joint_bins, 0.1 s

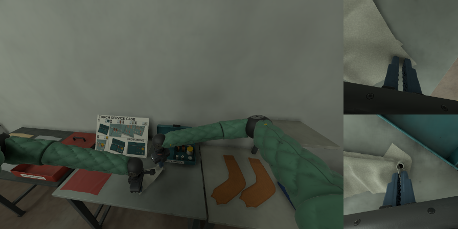R joints 82 25 -104 108 -104 76 -129, 653 44 51, 0 0 -100, 57 -82 0, 3. L joints 85 47 -118 129 63 -68 -4, 529 163 14, 4 0 -100, -100 5 -4, 9. Torso joints 750. Camera 156 -2 715, 87 -4 -49, -5 -100 0

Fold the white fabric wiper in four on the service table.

128 128 128 128 128 128 128 12 128 128 128 128 128 128 128 0 128
